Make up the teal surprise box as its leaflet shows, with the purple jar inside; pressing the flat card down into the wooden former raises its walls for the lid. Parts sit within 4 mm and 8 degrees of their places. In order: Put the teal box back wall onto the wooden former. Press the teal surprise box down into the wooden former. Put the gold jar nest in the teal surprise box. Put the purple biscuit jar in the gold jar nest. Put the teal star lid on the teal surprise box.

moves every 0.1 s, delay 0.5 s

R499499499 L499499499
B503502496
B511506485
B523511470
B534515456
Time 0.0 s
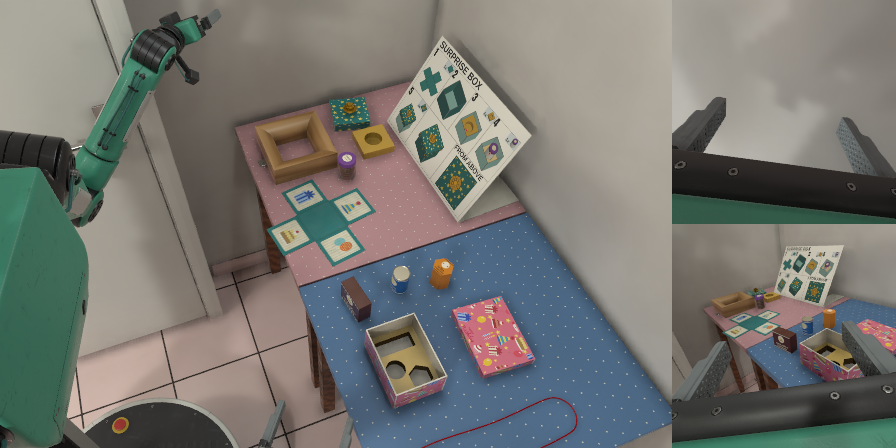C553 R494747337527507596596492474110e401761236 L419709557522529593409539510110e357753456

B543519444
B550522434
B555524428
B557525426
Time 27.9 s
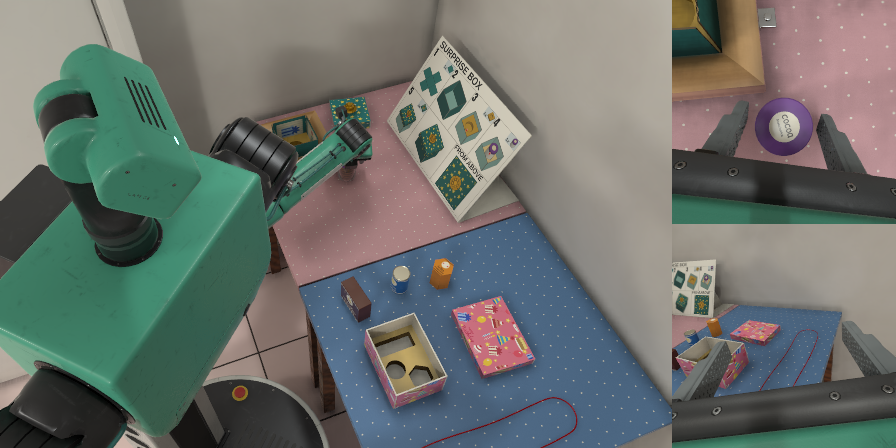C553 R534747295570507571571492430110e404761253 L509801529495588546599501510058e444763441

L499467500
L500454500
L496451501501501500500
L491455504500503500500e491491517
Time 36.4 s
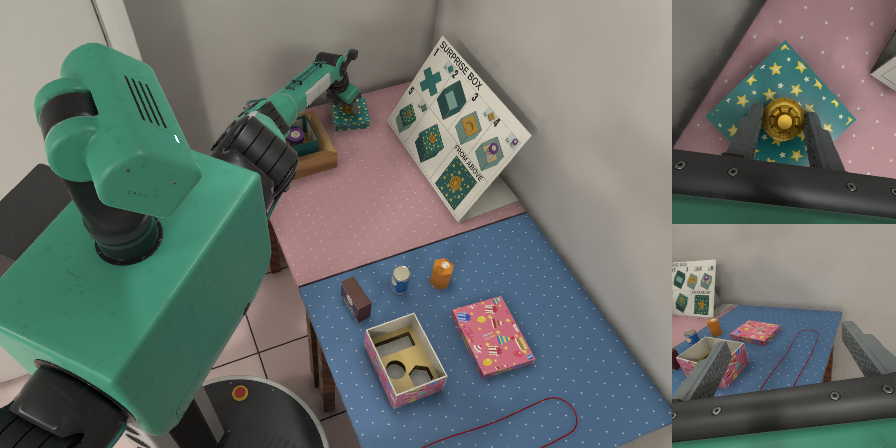C553 R534747296570507571571492430110e404761253 L512805587527592528571501429040e460730490

L500456499
L499450498
L495452495
L485461485501498499500
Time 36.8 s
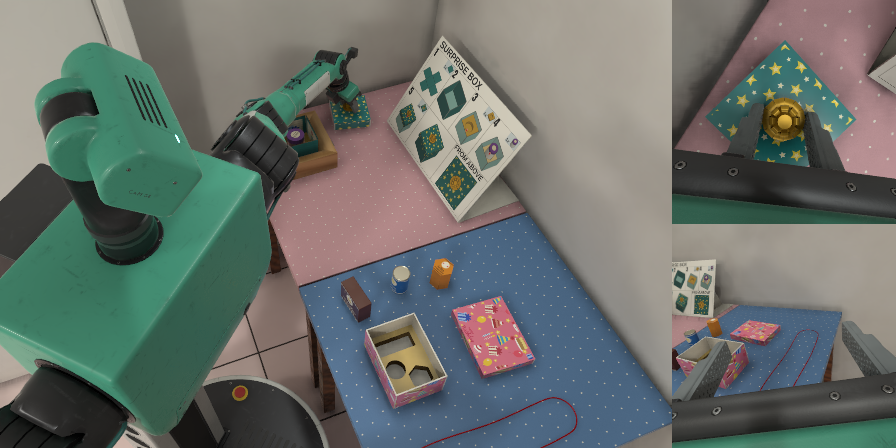C553 R534747296570507571571492430110e404761253 L512801587527592528571501429040e457730490

L474475475502496499500
L466489468502495498500
L464497465502494498500
L463502463502494498500
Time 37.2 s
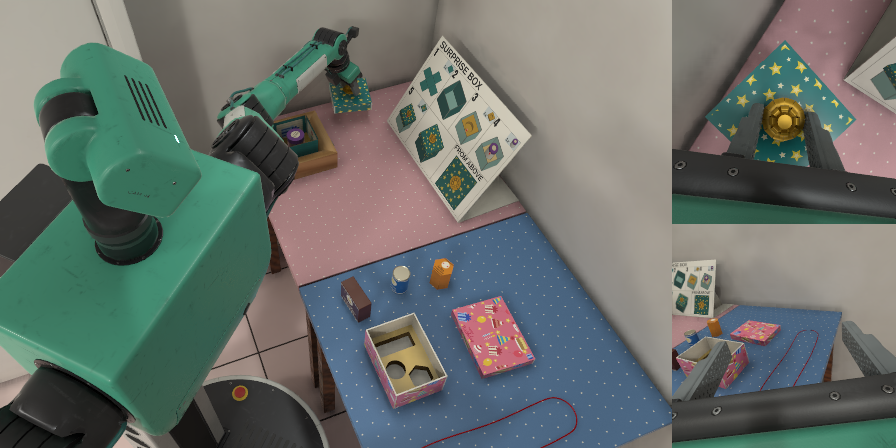C553 R534747296570507571571492430110e404761253 L511781586527592528571501429040e449725491

L464503463502495498500e463518460
L463503463502495498500
L463503463502494498500
L465502465503494499500
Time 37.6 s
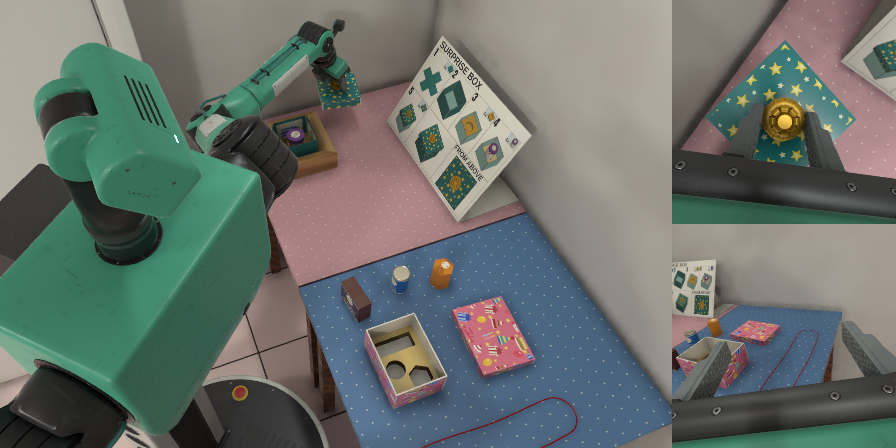C553 R534747296570507571571492430110e404761253 L499775574526591533576502435040e431730480

L467502467503495499500
L473501474502496499500
L481501482501497499500
L491501491
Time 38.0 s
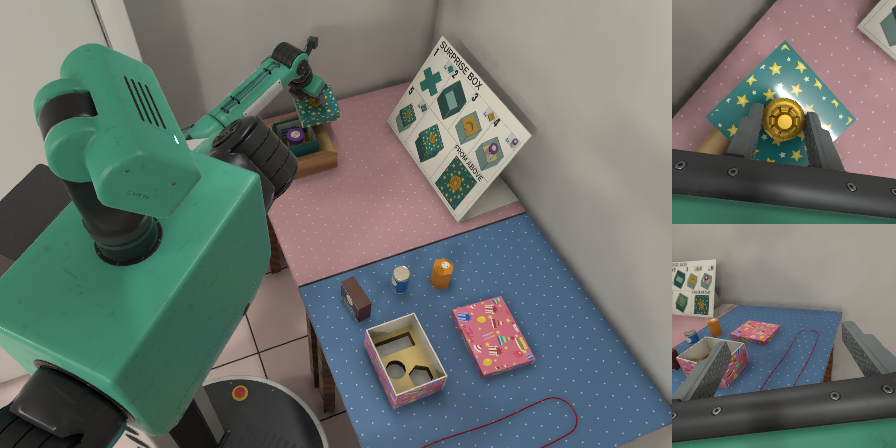C553 R534747296570507571571492430110e404761253 L484776558526589538581502441040e415736463

L497501497
hold
hold
L500506500
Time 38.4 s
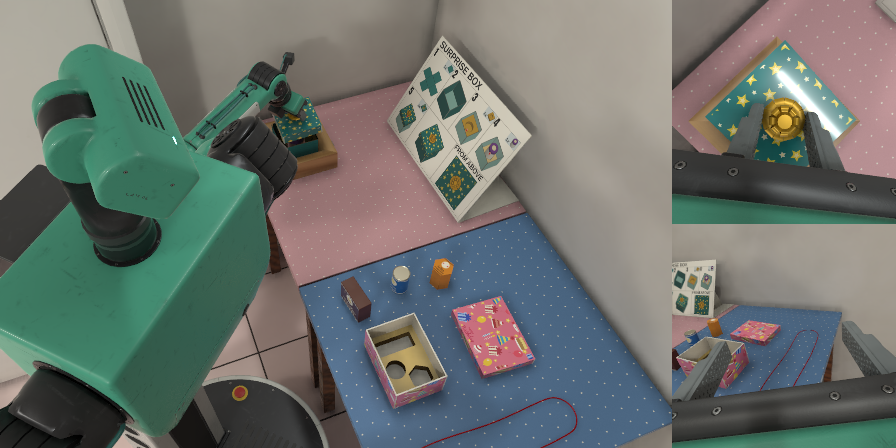C553 R534747295570507571571492430110e404761253 L473776547524587543584503447040e406739449

L500512500
L500512501
L501509503
L502505504499500500500
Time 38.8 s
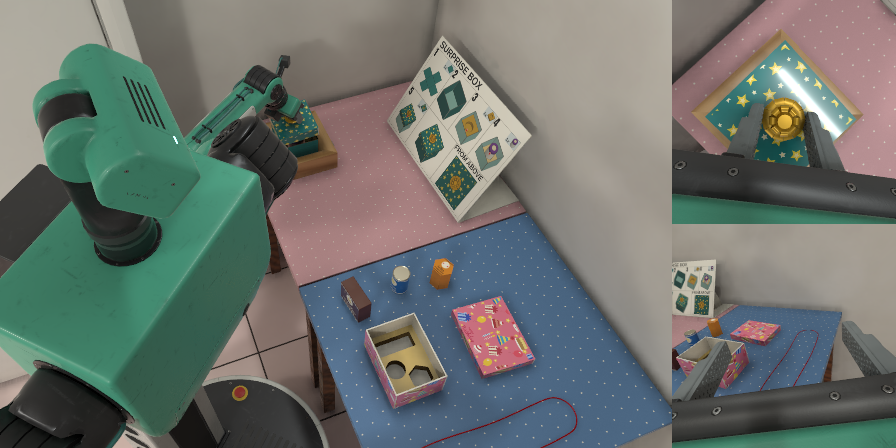C553 R534747296570507571571492430110e404761253 L472777546524587543585503447040e406739448

L502503504498500501500
L501503504495500502500
L501505503493500503500
L500506501494500503500
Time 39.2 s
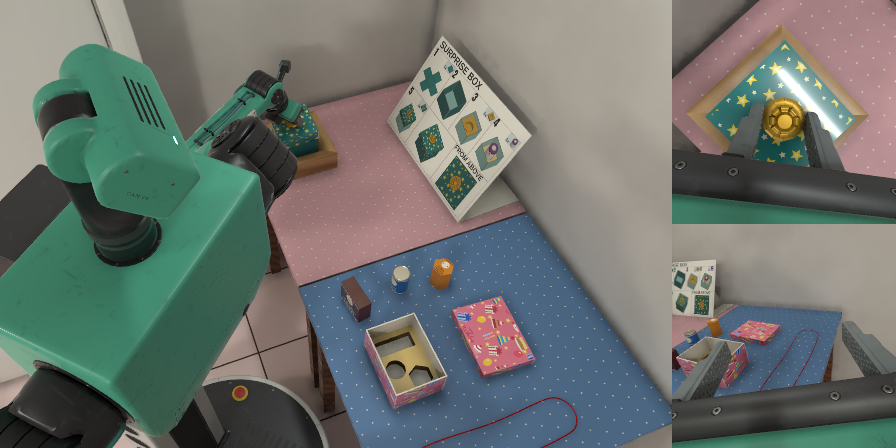C553 R534747296570507571571492430110e404761253 L473781547524587543585502447040e407740447

L500506498496500502500
L499504498
hold
hold
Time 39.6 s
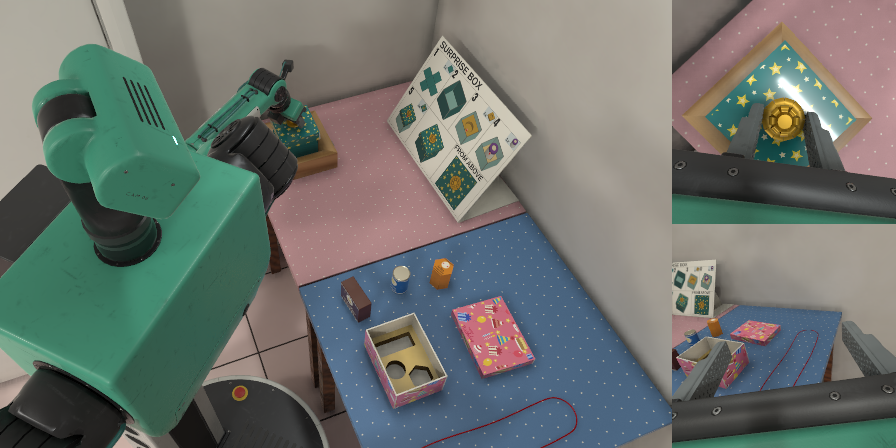C553 R534747295570507571571492430110e404761253 L473783549522590537585501447040e409739452

L500503500
L500507500
L500510499
L499509499500500500522
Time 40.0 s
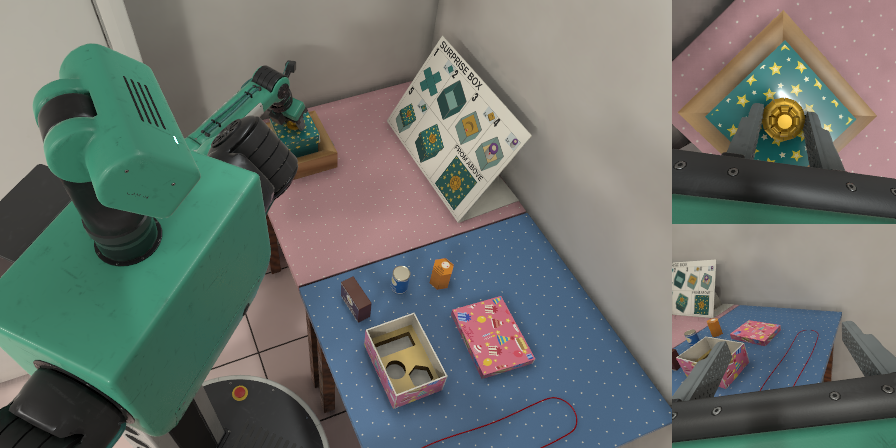C553 R534747296570507571571492430110e404761253 L473785548520592534585501447040e410738454

L499505500
hold
hold
hold
hold
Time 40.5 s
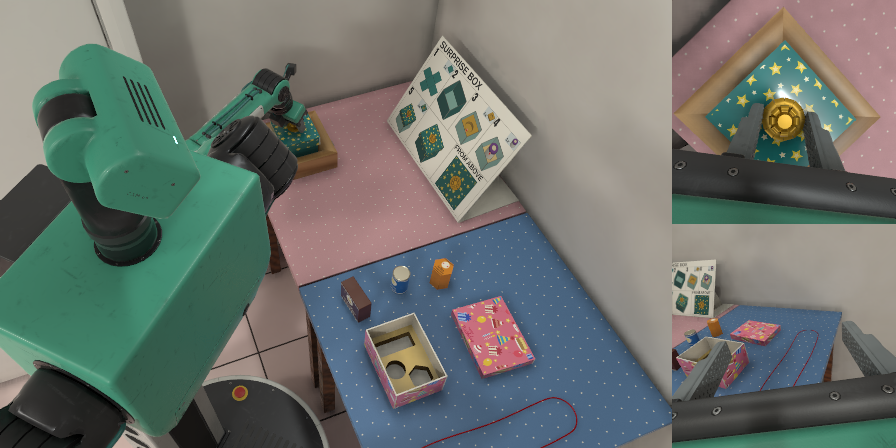C553 R534747296570507571571492430110e404761253 L473789548520592534585501447040e410740453

L498489497
L496478494
L495472492
L494469491500500500528
L493462490e488491497
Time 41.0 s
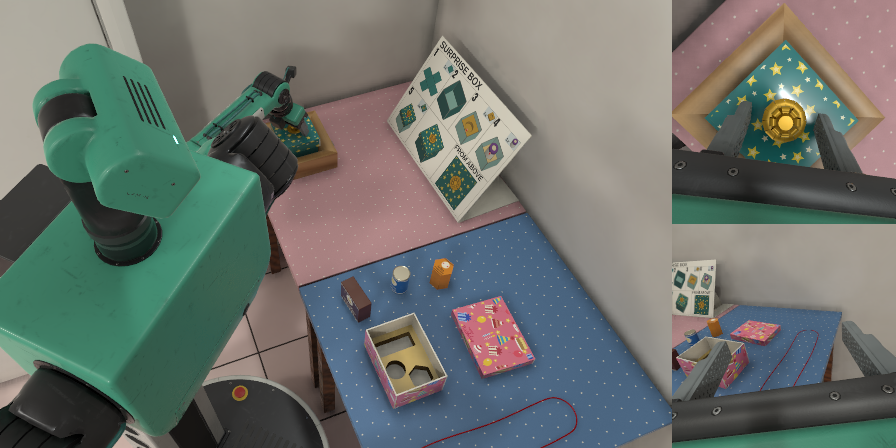C553 R534747296570507571571492430110e404761253 L473789548520592534585501447062e411740453

L493456488e489491497
L493455488e497500496
L493457488e498500497
L495467490
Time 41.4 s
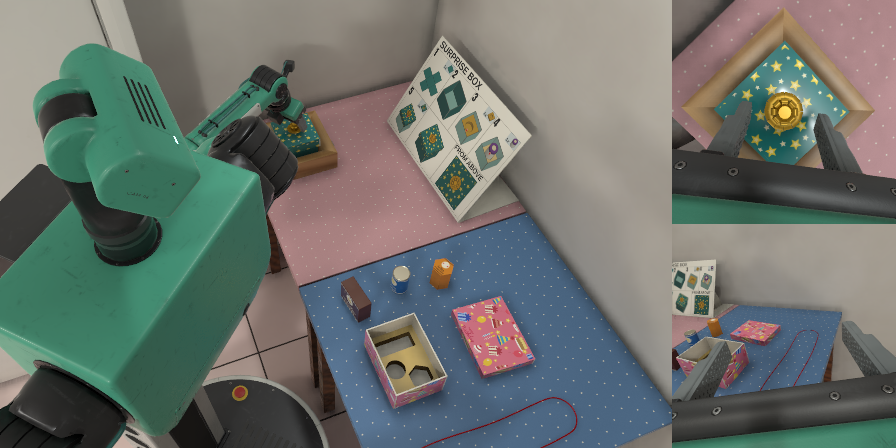C553 R534747296570507571571492430110e404761253 L472781546520592534585501447062e406736452

L495476494
L497488497
hold
hold
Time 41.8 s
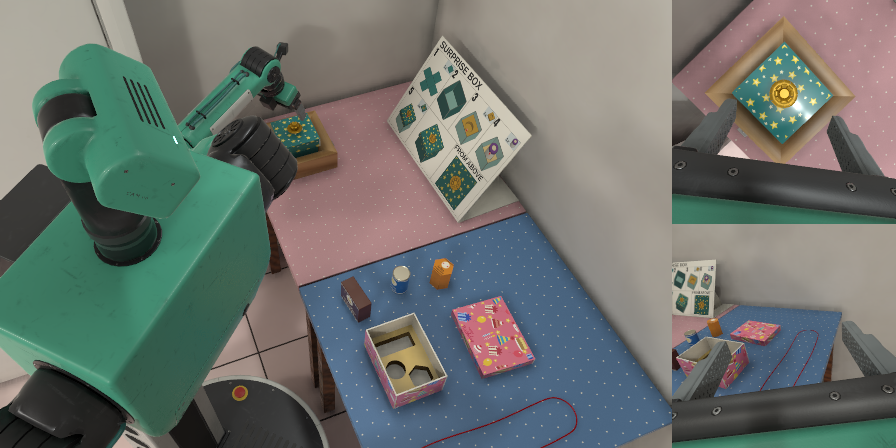C553 R534747296570507571571492430110e404761253 L469763541520592534585501447090e404735451

hold
hold
hold
hold
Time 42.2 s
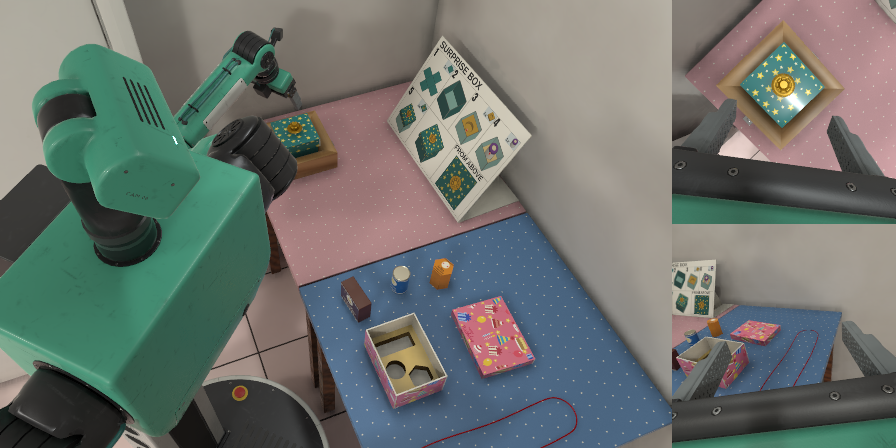C553 R534747296570507571571492430110e404761253 L467754539520592534585501447090e402732451

hold
hold
hold
hold
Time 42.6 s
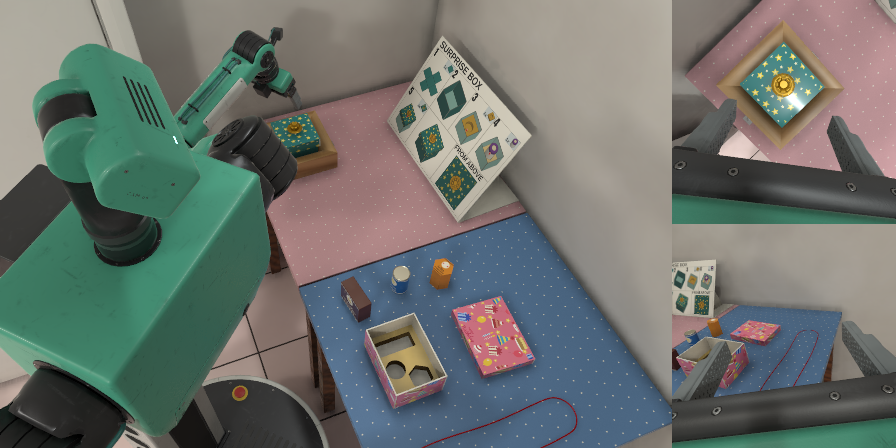C553 R534747296570507571571492430110e404761253 L467754539520592534585501447090e402732451

hold
hold
hold
hold
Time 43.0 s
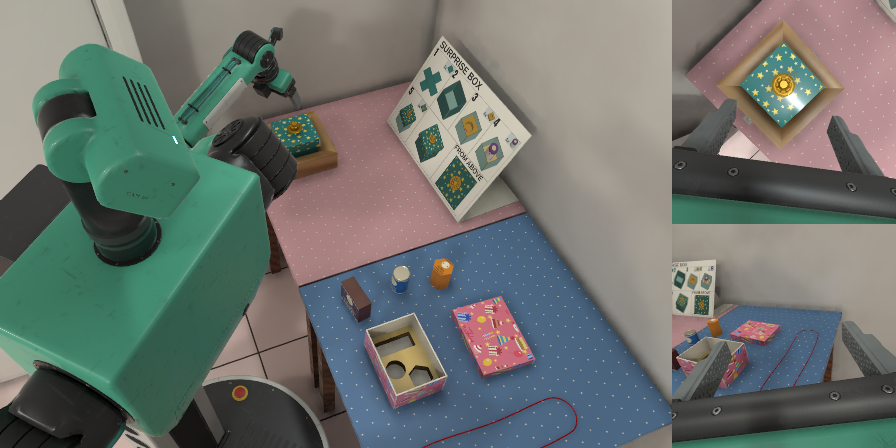C553 R534747296570507571571492430110e404761253 L467754539520592534585501447090e402732451

done
